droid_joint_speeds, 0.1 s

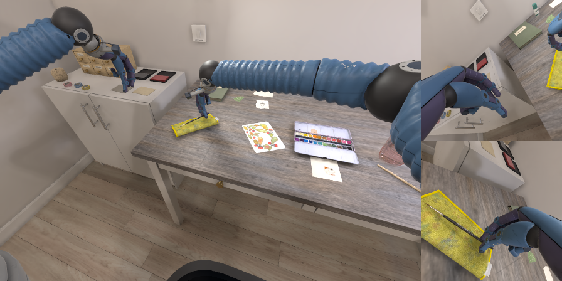R joints 103 -2 -100 75 73 -55 40, 774 325 45, -2 -8 -100, 72 69 -7, 2, tips 15 32 144, 24 49 142, 6 49 142, -9 36 58. L joints 80 86 -54 116 72 -78 41, 632 572 222, 0 0 -100, -98 -20 0, 24, tips 15 -22 144, 23 -62 142, 6 -61 142, -9 -32 70. Torso joints 228. Camera 146 38 522, 67 29 -68, 35 -94 -5

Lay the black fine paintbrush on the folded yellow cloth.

[-0.16, 0.00, 0.09, 0.00, -0.18, -0.06, 0.00, 1.00, 0.000, 0.000, 0.000, 0.000, 0.000, 0.000, 0.000, 0.000, 0.000, 0.000, 0.000, 0.000, -0.01, 0.00, -0.01, 0.00, 0.00, 0.01, 0.00, 0.79, 0.000, 0.000, 0.000, 0.000, 0.000, 0.000, 0.000, 0.000, 0.000, 0.000, 0.000, 0.000, 0.005]
